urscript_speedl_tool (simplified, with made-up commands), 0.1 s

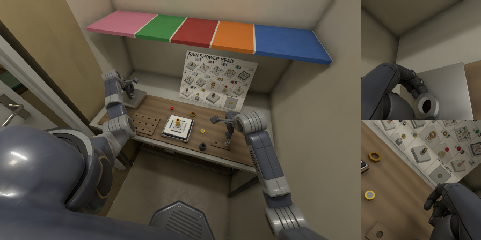R 216 546 362, 1 100 0, 14 0 99, 32, tips 16 14 108, 16 79 109, 6 44 74, -10 40 66, -21 39 60. L -319 611 675, 0 100 0, 7 0 -100, 36, tips 15 -20 124, 24 -72 125, 6 -71 125, -10 -42 56, -22 -42 51. Camera 689, 0 80 61, 100 0 0

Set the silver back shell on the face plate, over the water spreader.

right: speedl(in_tool([0.000, 0.000, 0.000, 0.00, 0.00, 0.00]), a=5)
right: rq_move(170)
right: set_thumb([0.000, 0.000, 0.000])
right: set_index([0.000, 0.000, 0.000])
right: set_middle([0.000, 0.000, 0.000])
right: set_ring([0.000, 0.000, 0.000])
right: set_little([0.000, 0.000, 0.000])
left: speedl(in_tool([0.017, 0.013, -0.017, 0.00, 0.00, 0.00]), a=5)
left: rq_move(197)
left: set_thumb([-0.010, -0.002, -0.002])
left: set_index([0.000, 0.000, 0.000])
left: set_middle([0.000, 0.000, 0.000])
left: set_ring([0.000, 0.000, 0.000])
left: set_little([0.000, 0.000, 0.000])
